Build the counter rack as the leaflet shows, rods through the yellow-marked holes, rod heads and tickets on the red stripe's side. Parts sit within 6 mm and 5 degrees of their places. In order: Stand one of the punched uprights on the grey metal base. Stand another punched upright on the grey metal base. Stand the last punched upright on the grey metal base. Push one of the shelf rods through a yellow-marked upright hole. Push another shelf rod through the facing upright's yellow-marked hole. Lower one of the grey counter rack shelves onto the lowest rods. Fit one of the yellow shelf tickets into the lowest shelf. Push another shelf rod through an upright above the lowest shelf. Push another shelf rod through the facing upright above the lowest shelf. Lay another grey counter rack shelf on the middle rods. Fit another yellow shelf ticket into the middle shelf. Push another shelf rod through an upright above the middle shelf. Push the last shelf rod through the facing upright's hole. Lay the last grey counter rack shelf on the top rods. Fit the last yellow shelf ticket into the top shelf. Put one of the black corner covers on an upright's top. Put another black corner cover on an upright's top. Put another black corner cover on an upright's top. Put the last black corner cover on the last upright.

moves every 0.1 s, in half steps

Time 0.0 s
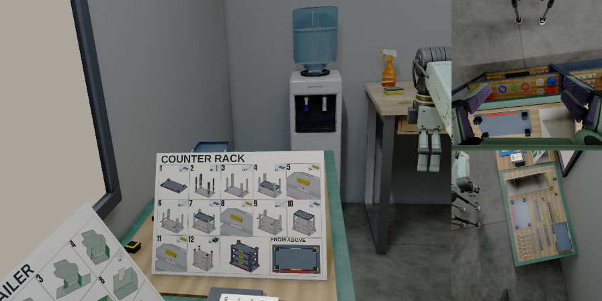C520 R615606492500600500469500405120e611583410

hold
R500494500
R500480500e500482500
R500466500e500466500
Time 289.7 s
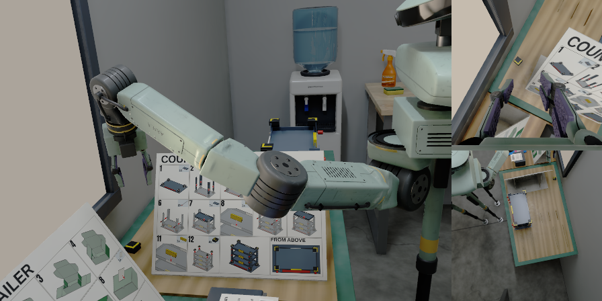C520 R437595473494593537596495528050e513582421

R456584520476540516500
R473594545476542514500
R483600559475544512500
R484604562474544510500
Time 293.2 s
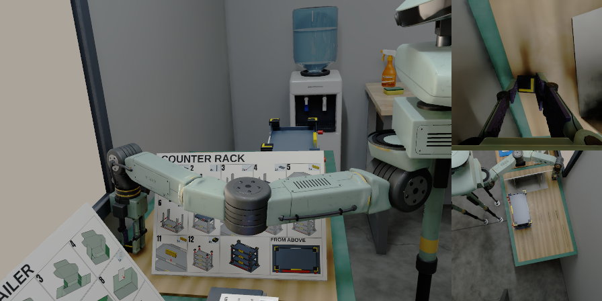C520 R423650495490599505590511458033e502601439

R510418492502498499500
R513404488506498500500
R515390483508498499500
R519384482510498498500
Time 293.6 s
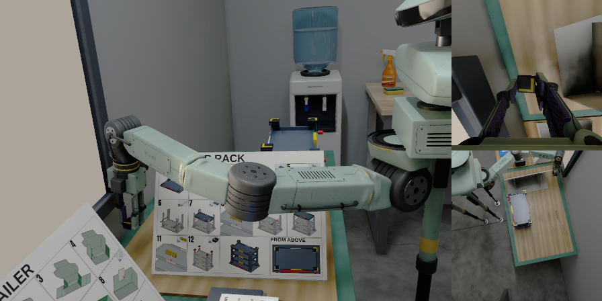C520 R426630492490599508591513459033e504591437

R519380482511496500500
R520380479511496500500
R524380480511496500500
R531390481511496500500
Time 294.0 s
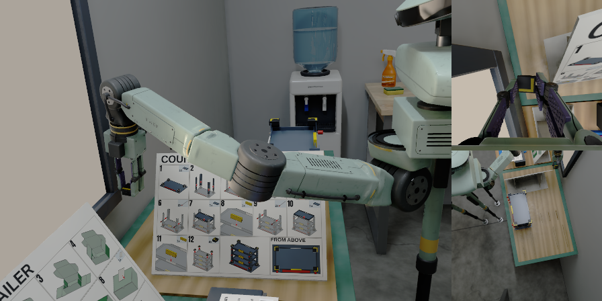C520 R430603488489598516592516463033e508580435

R550410486505494502500e524468473
R572430492501494502500
R597452500497494503500
R614468504494492502500
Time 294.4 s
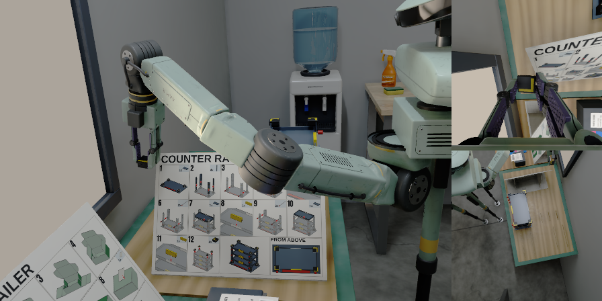C520 R446587486485597517593520468033e514573425

R619476506494492502500
R623476507494492500500
R623474507492492501500
R621474507492492501500
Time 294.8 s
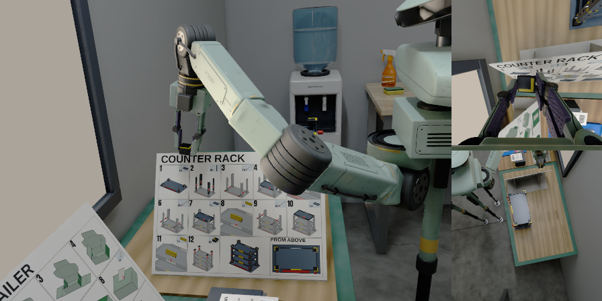C520 R472581487481598511594521473033e524568415

R624474508492492501500
R622474509494492502500
R619482513496494501500
R617492518498494501500
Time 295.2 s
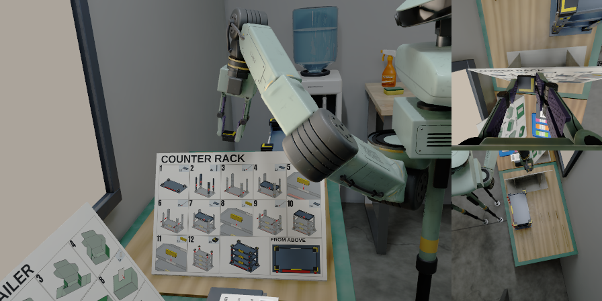C520 R499576490477597506594524477033e533561411

R613510530504496500500
R611524541511498500500
R607536547513498499500
R606540550514500498500
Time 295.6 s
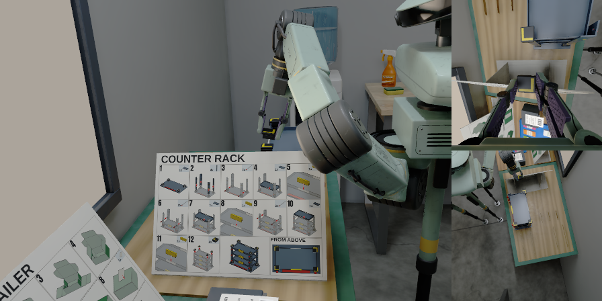C520 R523580498475596510595527481033e538558409

R610542553516500498500
R606540550516500498500e477500522
R596536546514500498500e463502532
R578530538513500499500e456504541
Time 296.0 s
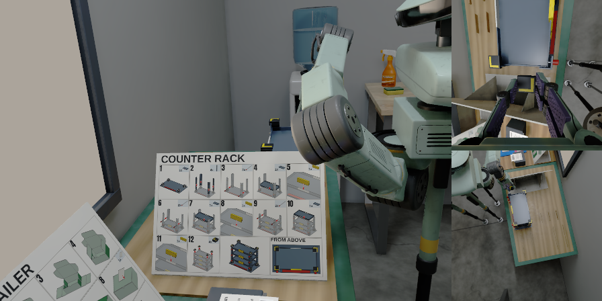C520 R545588508474594520594529485033e535556413

R552522527510500498500e459508538
R527512515e470510527
R512504508
hold
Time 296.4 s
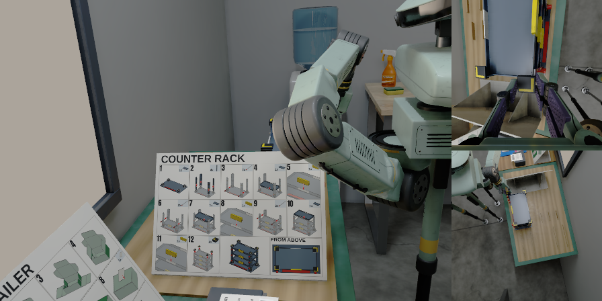C520 R553591512474594524595529486033e529557419

hold
hold
hold
R500504500
R501508502
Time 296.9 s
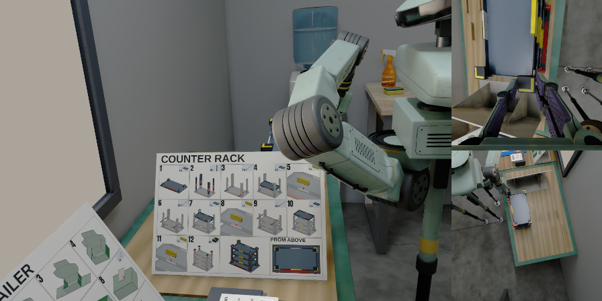C520 R553592512475594524595529486033e529557419

R501510502497500499500
R498510501
R498506501
R497504503
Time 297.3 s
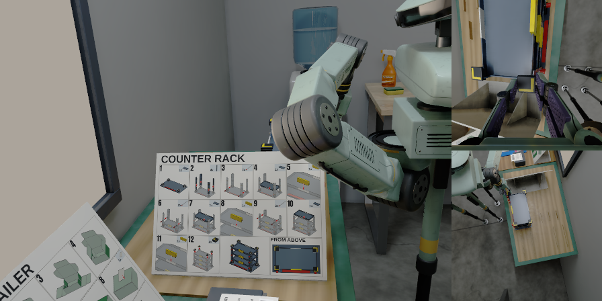C520 R553594512475594523595529486033e529557420

R495502509
R495500509
R496500506
R496500506
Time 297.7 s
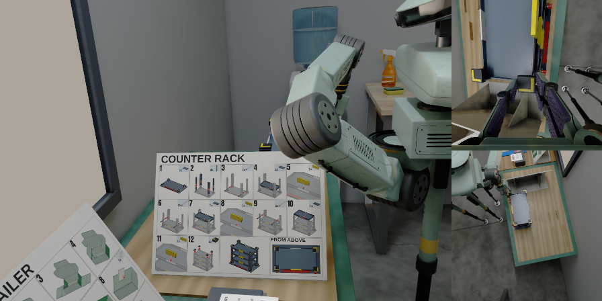C520 R552594514475594523595529486033e528556421

R495500509
R494500507
R496502506
R496502506497500499500
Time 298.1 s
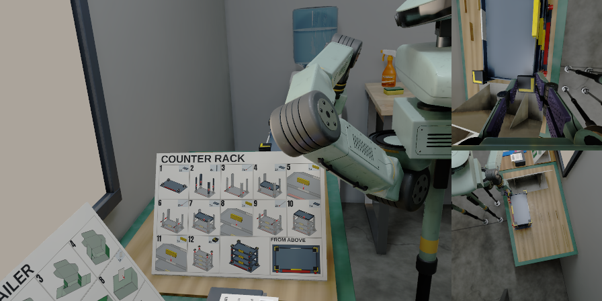C520 R551594515475594522595528486033e528556422

R496504506491500495500
R496504506485500489500
R496506506480500487500
R497508503480500487500
